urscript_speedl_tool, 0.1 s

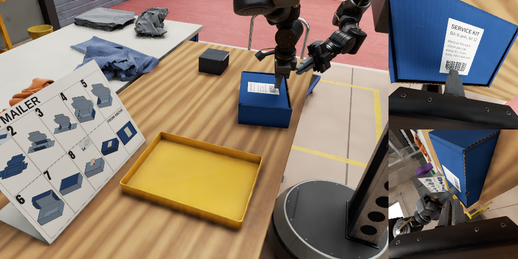R 392 496 1033, -83 34 -45, 42 91 -7, 8. L 306 532 985, 3 98 20, 16 -21 97, 0. Base. Camera 635, 0 60 80, 100 0 0

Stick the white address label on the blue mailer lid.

speedl(in_tool([0.085, -0.030, -0.095, 0.00, 0.00, 0.00]), a=5) # right
rq_move(143) # right
speedl(in_tool([0.002, 0.034, -0.136, 0.00, 0.00, 0.00]), a=5) # left
rq_move(162) # left
set_base([0.000, 0.000, 0.00])
